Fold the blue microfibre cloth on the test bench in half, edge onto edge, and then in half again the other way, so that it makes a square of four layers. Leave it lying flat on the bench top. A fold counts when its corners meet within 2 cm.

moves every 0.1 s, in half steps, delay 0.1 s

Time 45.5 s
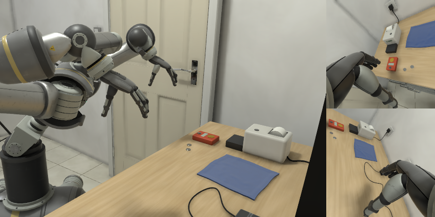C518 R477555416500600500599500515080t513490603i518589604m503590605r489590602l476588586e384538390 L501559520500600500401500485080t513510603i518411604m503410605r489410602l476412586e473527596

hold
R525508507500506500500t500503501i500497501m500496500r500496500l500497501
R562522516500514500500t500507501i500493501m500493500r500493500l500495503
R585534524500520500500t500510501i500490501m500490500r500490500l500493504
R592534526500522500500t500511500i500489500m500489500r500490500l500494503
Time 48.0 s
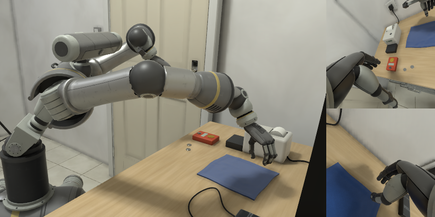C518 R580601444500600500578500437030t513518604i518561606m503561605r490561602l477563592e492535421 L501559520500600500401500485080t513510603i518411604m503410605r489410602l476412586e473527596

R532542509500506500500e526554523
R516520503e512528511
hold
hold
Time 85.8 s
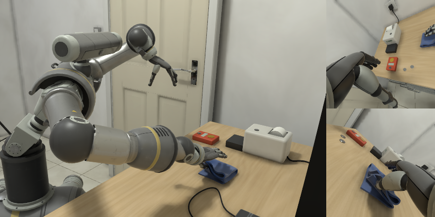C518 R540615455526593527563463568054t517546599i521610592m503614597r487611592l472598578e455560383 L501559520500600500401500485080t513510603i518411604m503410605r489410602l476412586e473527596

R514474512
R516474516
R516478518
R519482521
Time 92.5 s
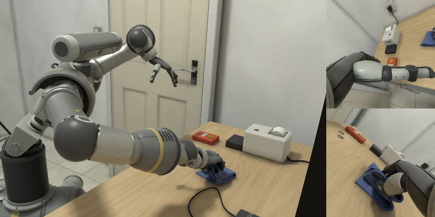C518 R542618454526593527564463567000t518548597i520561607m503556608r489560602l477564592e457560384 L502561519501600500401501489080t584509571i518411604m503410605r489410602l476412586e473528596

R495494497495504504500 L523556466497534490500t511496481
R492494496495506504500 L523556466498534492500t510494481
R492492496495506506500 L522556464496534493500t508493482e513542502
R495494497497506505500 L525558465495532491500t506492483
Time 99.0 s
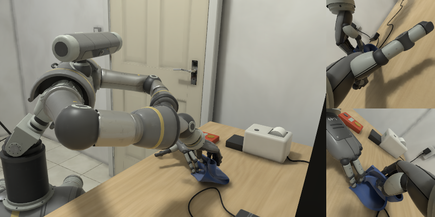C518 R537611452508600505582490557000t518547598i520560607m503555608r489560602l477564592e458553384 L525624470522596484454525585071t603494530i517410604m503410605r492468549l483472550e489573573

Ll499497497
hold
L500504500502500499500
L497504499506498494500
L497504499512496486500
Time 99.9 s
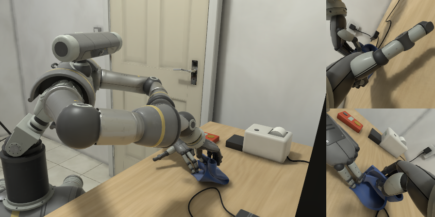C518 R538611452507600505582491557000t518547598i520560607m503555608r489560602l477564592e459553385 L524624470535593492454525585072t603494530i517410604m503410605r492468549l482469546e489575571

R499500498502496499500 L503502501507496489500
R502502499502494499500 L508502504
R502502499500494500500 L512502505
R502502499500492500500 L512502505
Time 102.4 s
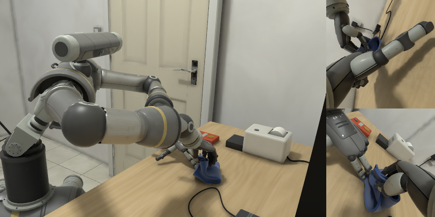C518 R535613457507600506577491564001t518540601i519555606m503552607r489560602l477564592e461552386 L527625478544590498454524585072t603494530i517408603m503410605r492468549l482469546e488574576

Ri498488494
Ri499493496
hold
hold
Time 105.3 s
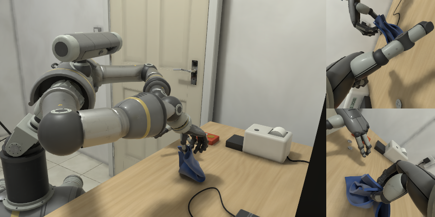C518 R526600455507600506577491564011t514518605i517537599m503548605r489560602l477564592e451555381 L525610494543590498453524585071t603494530i518411604m503410605r492468549l482469546e483562592

R503500501501512496500 L516498499502506508500t498503508r500503507l501502505
R503500501503524489500 L531494499503512516500t486513534r499493537l501499528
R501502502506528486500 L537492499504512520500t466518554r497456553l497475544
R501502504506528486500 L535492499504512520500t442516558r497444544l493442533
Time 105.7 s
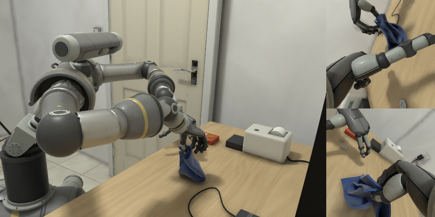C518 R526600455513599506583486554011t514518605i517537599m503548605r489560602l477564592e450556381 L529609494536593498457519588079t598502549i518411604m503410605r492471571l483472562e484558591

R501502504506528486500 L538490501504514520500t422505543r499452518l492447516e506452473
R501502504506530486500 L538490501504512520500r500478500l496465497e508466470
R501502502506530486500 L537490499503512518500t465496507r500488498l500490496e508492472
R501502504505528484500 L535494499502512520500t488497501l501495497e511516474
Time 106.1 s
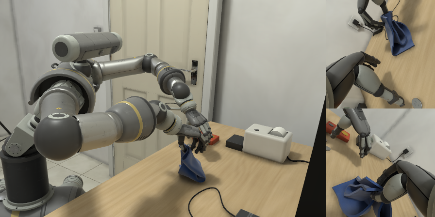C518 R527600456525597506591474534011t514518605i517537599m503548605r489560602l477564592e449557380 L537607494522598498463510592080t520512603i518411604m503410605r489416603l475416588e485549585

R501504504504528486500 L535494499502514520500r500495499
R503504503504528486500 L537494499504514520500
R503502503506528486500 L537492497504514520500
R501500504506526486500 L530492497503512518500
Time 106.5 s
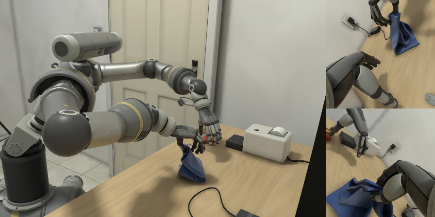C518 R528601456537593503592463513011t514518605i517537599m503548605r489560602l477564592e452556382 L545606494506600499472503596080t513510603i518411604m503410605r489410602l477413586e488554578

R501500502503516491500 L518496498501508510500
R501500502
Re503504501
hold
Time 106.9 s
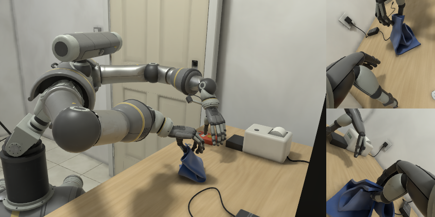C518 R528600457543590501590457503011t514518605i517537599m503548605r489560602l477564592e457554384 L548605494500600500477500597080t513510603i518411604m503410605r489410602l477413586e490558571

hold
hold
hold
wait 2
R507492502500512500500
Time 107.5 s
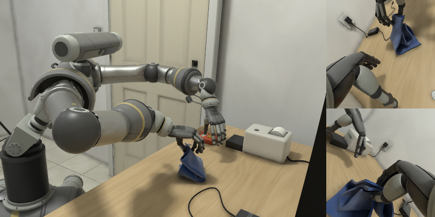C518 R528600457542591501590458503011t514518605i517537599m503548605r489560602l477564592e457555384 L548605494500600500476500597080t513510603i518411604m503410605r489410602l477413586e490558572

R514484506500524500500
R518486509500526500500 L501500502
R518492509500526500500
R519496509500526500500
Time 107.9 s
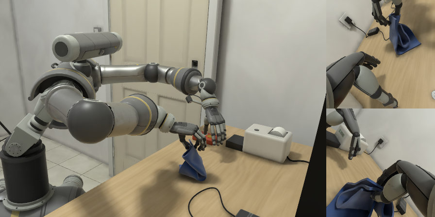C518 R531598458542591496590458490011t514518605i517537599m503548605r489560602l477564592e465550388 L548605494500600500476500597080t513510603i518411604m503410605r489410602l477413586e490558572

R522498510500526500500 L500500500
R524500509500526500500
R521502508500524500500
R513500507500514500500
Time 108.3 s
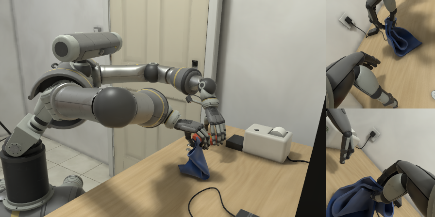C518 R535598460541591488586458472011t514518605i517537599m503548605r489560602l477564592e476545398 L548605494500600500476500597080t513510603i518411604m503410605r489410602l477413586e490558572

hold
hold
R499500498498500501500
hold
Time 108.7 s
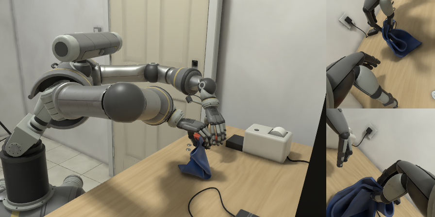C518 R537598460540591485584458467011t514518605i517537599m503548605r489560602l477564592e480544401 L548605494500600500476500597080t513510603i518411604m503410605r489410602l477413586e490558572

R500500500500500500500
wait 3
Li501491496m500508500r500507500l500505503
Li502490496m500520501r500515502l499510505
Li502491495r499520502l496517507
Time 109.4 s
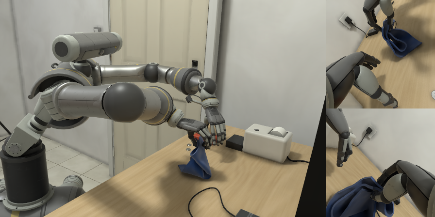C518 R537598460539591485584458467011t514518605i517537599m503548605r489560602l477564592e480544401 L548605494500600500476500597080t513510603i518409604m503412605r489411602l477414587e490558572

Li501491495m499515501r498519501l497518505
Li501492495m500518496r499519499l498518504
Li501492495m501518495r500519497l502517501
Li501492494m501518494r502518495l504516499
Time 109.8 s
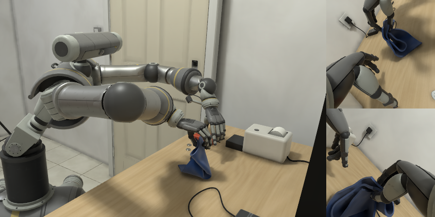C518 R537598460539591485584458467011t514518605i517537599m503548605r489560602l477564592e480544401 L548605494500600500476500597080t513510603i520398598m503434606r488435604l473434594e490558572

Lm501516492r502517494l506516498
Lm500515491r502516492l506515496
Lm500514490r502515491l506514495
Lm500513488r502514490l506514493
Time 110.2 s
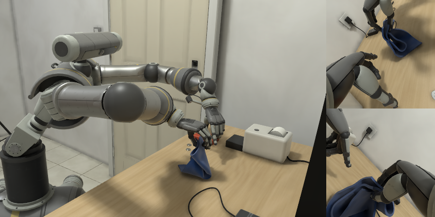C518 R537598460539591485584458467011t514518605i517537599m503548605r489560602l477564592e480544401 L548605494500600500476500597073t513510603i520394595m504456596r490457597l479454593e490558572

Lm500511488r502513488l505513492
L498502501m500510487r502511488l504510493
R507500502499490498500 L485506507504502501500m500508486r501510487l503506494
R514500504499480498500 L473512513509502501500m501506488r501507488l503503495
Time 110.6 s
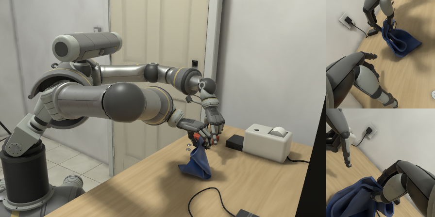C518 R537598460539591485584458467011t514518605i517537599m503548605r489560602l477564592e480544401 L548605494500600500476500597065t513510603i520393595m504471582r492474583l484471584e490558572

R514500504499478496500 L467512515509502501500m501503490r500504490l502502496e494484521
R514500504501478496500e481516479 L465514515509504501500m500500493r500502492l503502495e494484521
R514498504501476497500 L467514515509504503500m500498494r500500493l503501495
R514500504499476498500 L467516515509504503500m500498495r500499494l503501495
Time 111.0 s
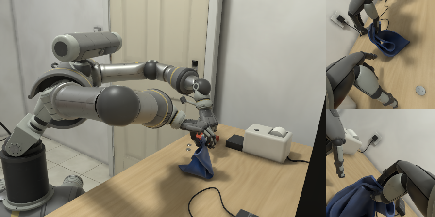C518 R540598461544589491587455481011t514518605i517537599m503548605r489560602l477564592e476546397 L541608497499600506479494598063t513510603i520393595m505476568r493480571l485475578e489555576

R514498506499478496500 L467514515509504501500m500497495r500499494l502501495
R514498504501480496500 L471510513507502502500m500497495r500498494l502501495
R509500501501488497500 L483506507m500497495r500498495l502500495
L494502502503500501500m500497496r500498495l502500495
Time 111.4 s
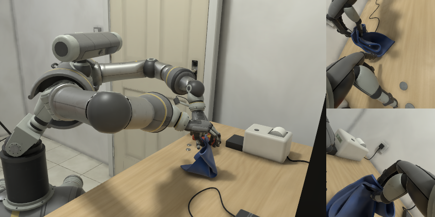C518 R543597463547588498588453496011t514518605i517537599m503548605r489560602l477564592e472548393 L534611500498599513481487597064t513510603i520393595m505473561r493479563l485477571e488554580

Lm500497496r499497495l502500495
Lm500496496r499497495l502500495
Lm500496496r499497496l501500495
Lr499497496l501499495
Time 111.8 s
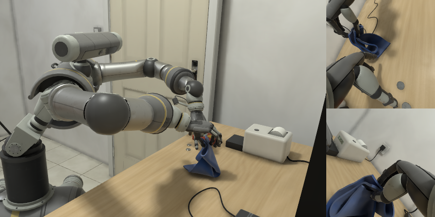C518 R544597463547588499588453498011t514518605i517537599m503548605r489560602l477564592e471548393 L533611501497599514481486597067t513510603i520393595m505469556r493475556l486478565e488553580

Lm500499499r499496496l501499495
L499504490r499496497l501499495
L499508475r500496497l501498495
L501510468l501498496
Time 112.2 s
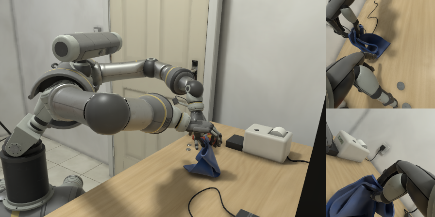C518 R544597463547588499588453498011t514518605i517537599m503548605r489560602l477564592e471548393 L533611500497599514481486597068t513510603i520393594m505466553r492471551l485477559e488554579

L501508468r500499499l500498496
L503506470l500498496e506498473
L506506471l500498496e506498471
L507504475l500498496
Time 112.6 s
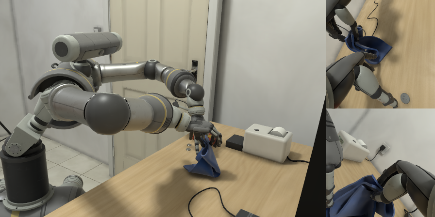C518 R544597463547588499588453498011t514518605i517537599m503548605r489560602l477564592e471549393 L533613493497599514481486597068t513510603i520393594m505466554r492468549l484475554e490555573

L506502479l500498496
L505502488l500497496
Ll499497497
Ll499497497
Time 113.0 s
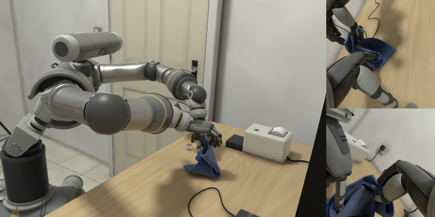C518 R544597463547588499588453498011t514518605i517537599m503548605r489560602l477564592e471548393 L535614488497599514481486597068t513510603i520392594m505466554r492468549l484472549e490555569

hold
Ll500498498
R498506501 L497504497
R498516501 L494510494
R496522499 L491516492
